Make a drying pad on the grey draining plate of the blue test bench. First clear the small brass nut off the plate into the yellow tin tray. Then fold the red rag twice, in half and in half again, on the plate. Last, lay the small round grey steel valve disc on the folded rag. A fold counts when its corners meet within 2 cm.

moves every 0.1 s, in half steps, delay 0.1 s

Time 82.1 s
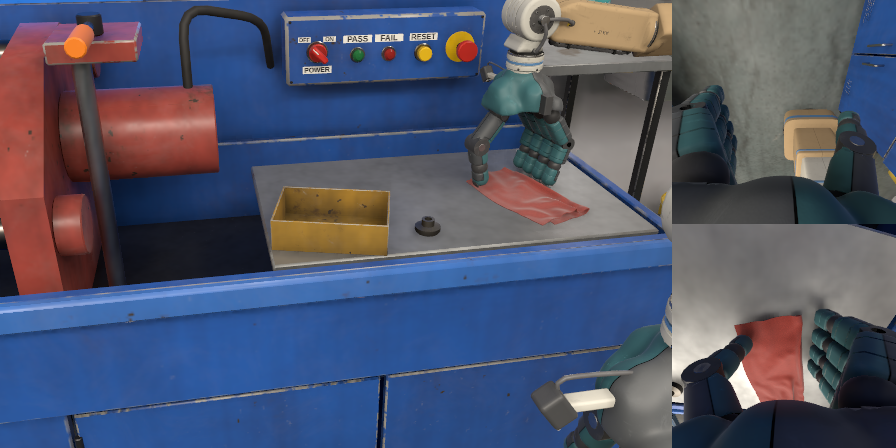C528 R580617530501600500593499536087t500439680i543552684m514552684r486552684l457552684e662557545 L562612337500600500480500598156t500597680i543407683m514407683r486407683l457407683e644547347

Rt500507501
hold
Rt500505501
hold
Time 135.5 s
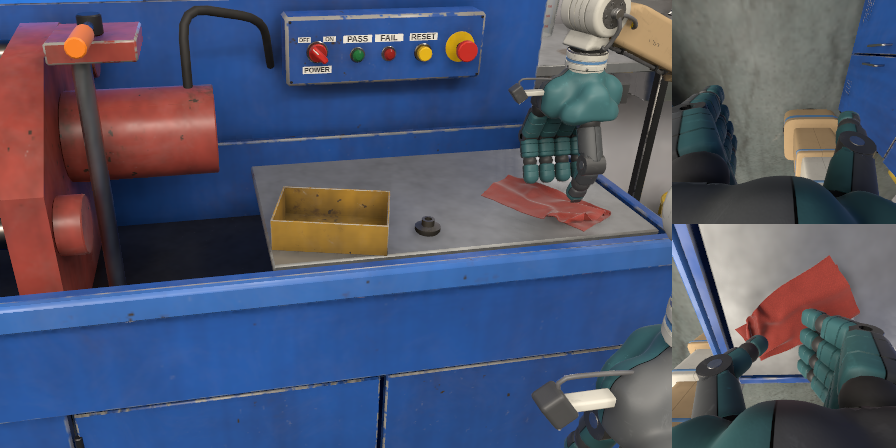C528 R596610504501600500484500599045t500463680i543534683m514534683r486534683l457534683e669568534 L562611337500600500480500598156t500597680i543407683m514407683r486407683l457407683e644547347

Rt500500501
R502498500t500504500i500498500m500498500r500498500l500498500 L504494499
Rt500509497i500496499m500496499r500496499l500496499e497496486 L504486499e490476502
Rt500503499i500499500m500499500r500499500l500499500e500490482 L504476499e490464502
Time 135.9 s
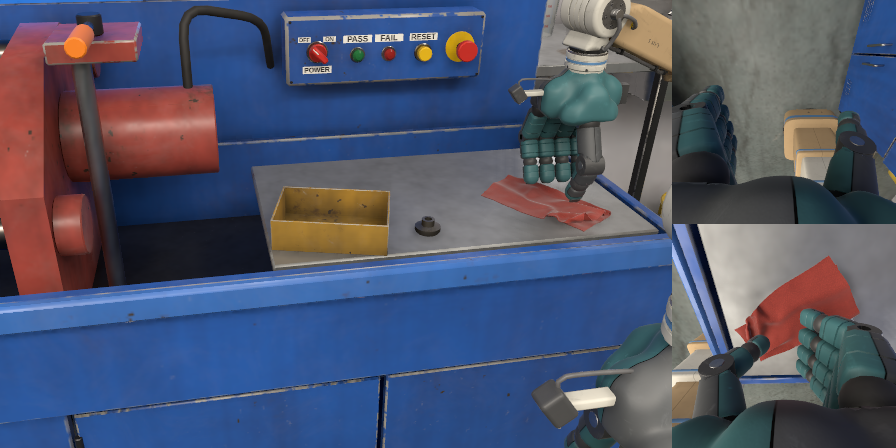C528 R595610504501600500485500599040t500466680i543532683m514532683r486532683l457532683e669568534 L562611337500600500480500598156t500597680i543407683m514407683r486407683l457407683e644547347

Rt500499500e504484479 L504466499e491456504
R504498497e504484477 L504466499e491454504
Re502482477 L504468499e491454504
Re500484482 L504472499e490460502
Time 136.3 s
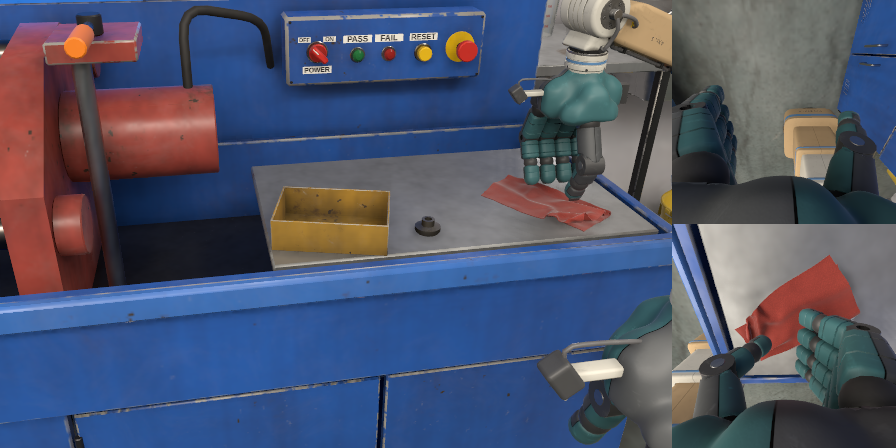C528 R596610504501600500484500599038t500467680i543531683m514531683r486531683l457531683e671565531 L562605337500600500480500598156t500597680i543407683m514407683r486407683l457407683e645541347

R502494498 L504478499e490468502
R502494500
R502496500
hold
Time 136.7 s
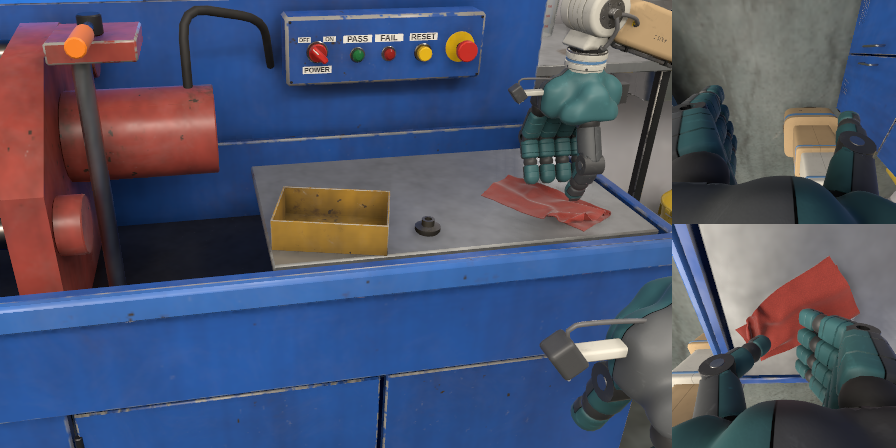C528 R596610504501600500484500599039t500466680i543531683m514531683r486531683l457531683e672562530 L562602337500600500480500598156t500597680i543407683m514407683r486407683l457407683e644536348

hold
R506496491500512500500
R513498481500524500500
R515500475500532502500
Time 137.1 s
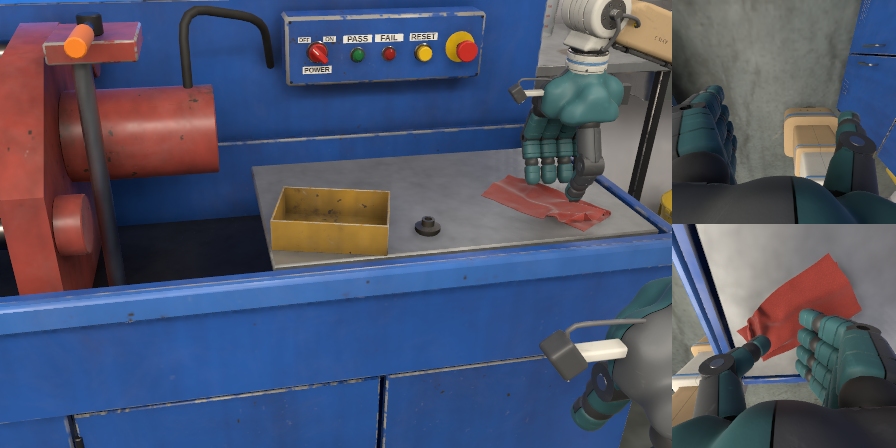C528 R596610504501600500488500599039t500466680i543531683m514531683r486531683l457531683e672563529 L562602337500600500480500598156t500597680i543407683m514407683r486407683l457407683e644537348

R515500475498534502500
R514500477498534500500
R510502480500532500500
R508510478500522500500 L504496499
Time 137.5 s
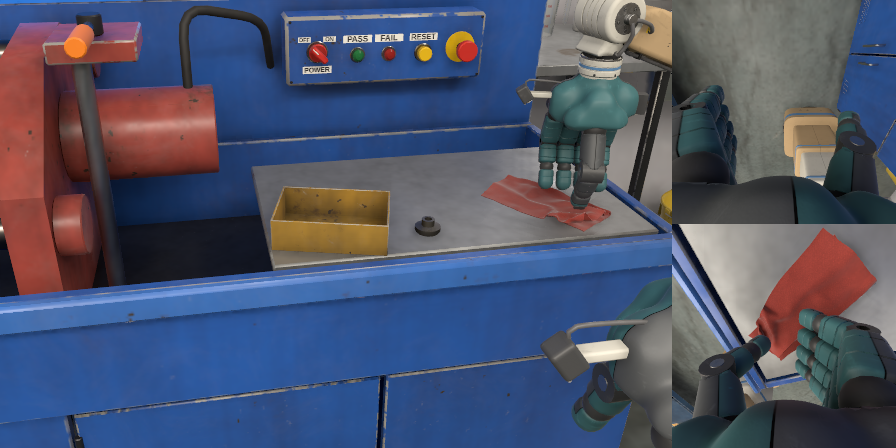C528 R599611498500600500516500599039t500466680i543531683m514531683r486531683l457531683e675566525 L562602337500600500480500598156t500597680i543407683m514407683r486407683l457407683e644537348

R504516481500510500500
R504510489500504500500
hold
hold
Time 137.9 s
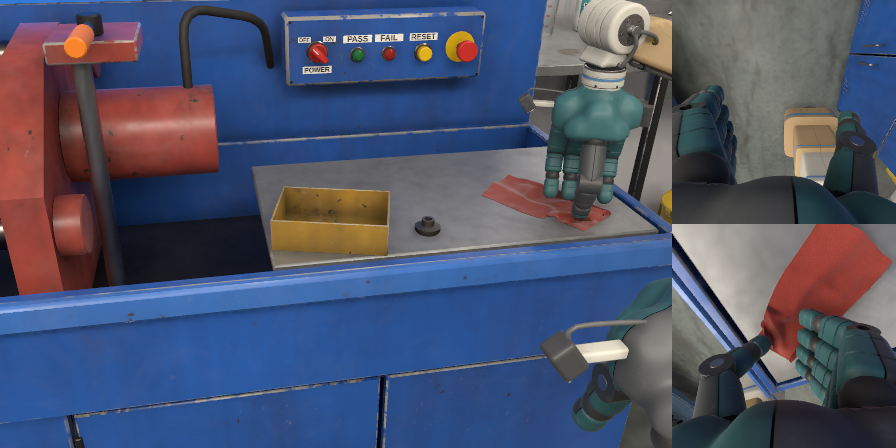C528 R600614495500600500524500597039t500466680i543531683m514531683r486531683l457531683e676568520 L562602337500600500480500598156t500597680i543407683m514407683r486407683l457407683e644537348

hold
hold
R502500502
R503502506
R504502509
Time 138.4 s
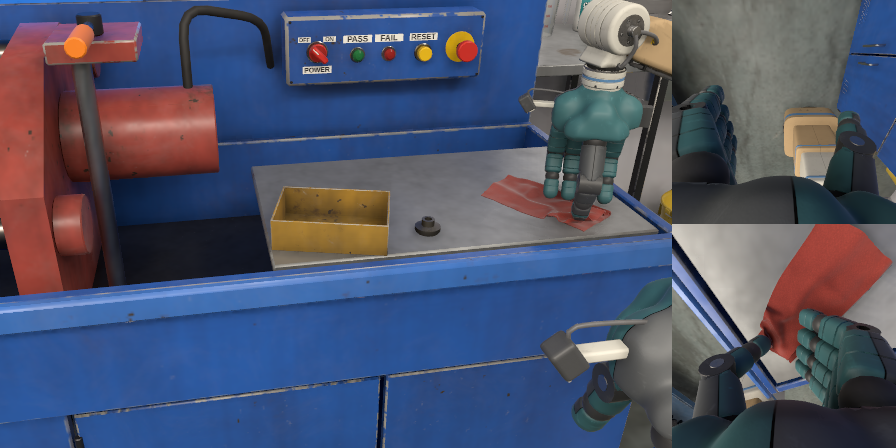C528 R600615496500600500524500597039t500466680i543531683m514531683r486531683l457531683e677568520 L562602337500600500480500598156t500597680i543407683m514407683r486407683l457407683e644537348

R504502509
R503504507
R503506506
R503506504
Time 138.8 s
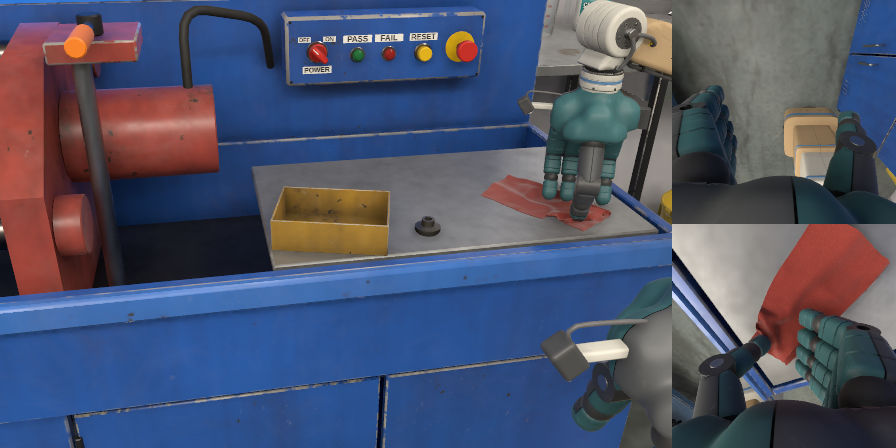C528 R600616497500600499524500597039t500466680i543531683m514531683r486531683l457531683e677568522 L562601337500600500480500598156t500597680i543407683m514407683r486407683l457407683e644537348

R502506502
R502508500
R502496500
Rt500498501
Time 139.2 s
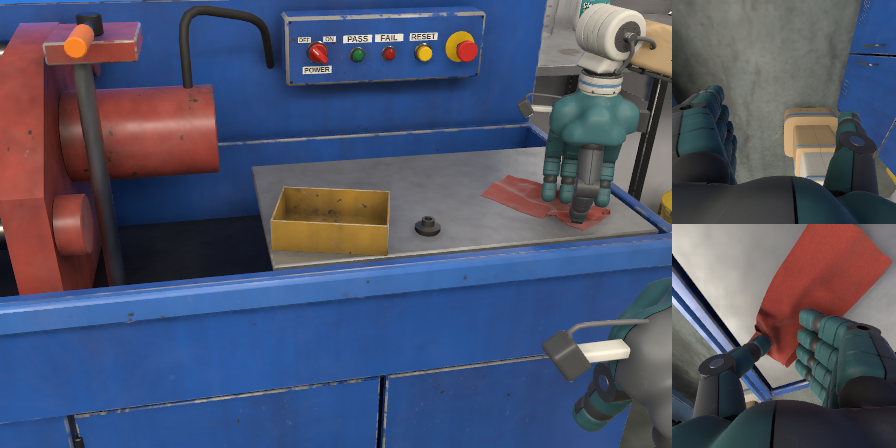C528 R600617498500600499524501597039t500467680i543531683m514531683r486531683l457531683e678568522 L562601337500600500480500598156t500597680i543407683m514407683r486407683l457407683e644537348

hold
hold
L506496499
hold
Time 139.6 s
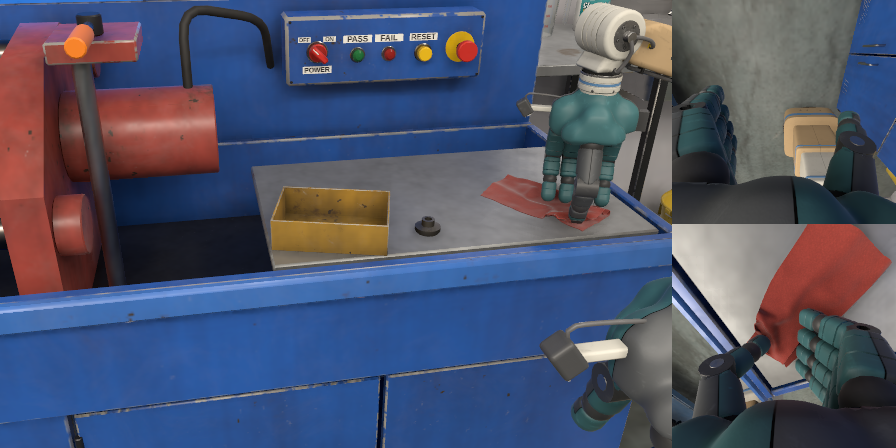C528 R600617498500600499524501597039t500466680i543531683m514531683r486531683l457531683e678568522 L562601337500600500480500598156t500597680i543407683m514407683r486407683l457407683e644537348

hold
R502500500
hold
R504502499
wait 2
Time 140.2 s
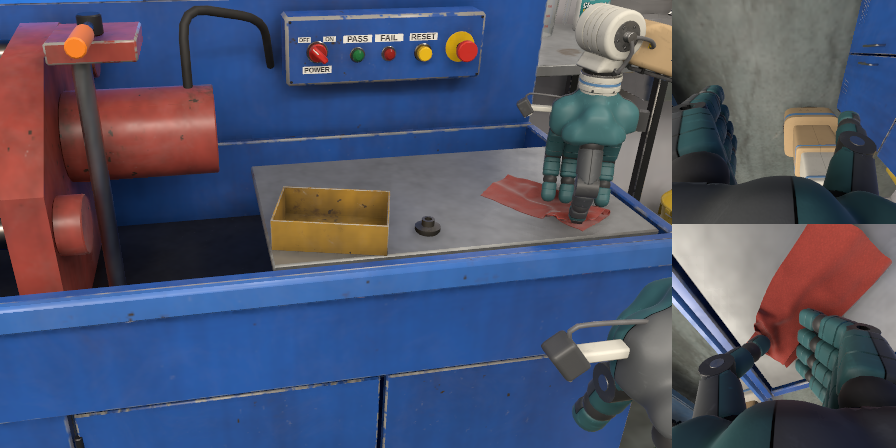C528 R600617498500600499524501597039t500466680i543531683m514531683r486531683l457531683e678568522 L562601337500600500480500598156t500597680i543407683m514407683r486407683l457407683e644537348

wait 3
R502502500500500500500
hold
R504502499500500500500
hold
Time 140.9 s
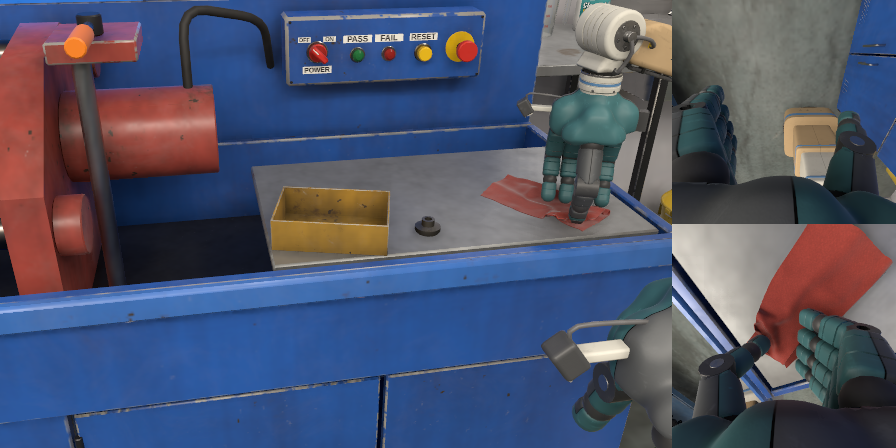C528 R600617498500600499524502597039t500466680i543531683m514531683r486531683l457531683e678567522 L562601337500600500480500598156t500597680i543407683m514407683r486407683l457407683e644537348

R502502500500500500500
hold
hold
R501502496t500495500i500504500m500504500r500504500l500503500
R500502492
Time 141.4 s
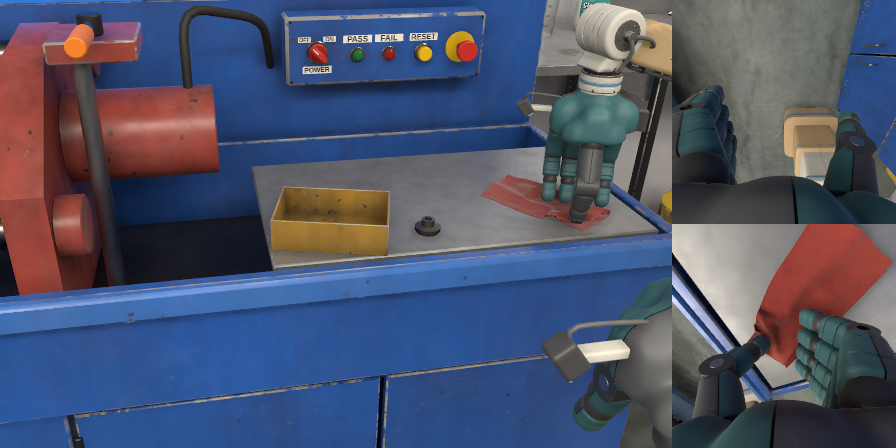C528 R600617498499600498524502597039t500466680i543531683m514531683r486531683l457531683e678567523 L562601337500600500480500598156t500597680i543407683m514407683r486407683l457407683e644537348

R500502492t500491500i500508500m500508500r500508500l500506500
R500502492i500505500m500505500r500505500l500502500
R500502492t500488500i500510500m500510500r500510500l500506500
R500502492t500491501i500507501m500507501r500507501l500503501
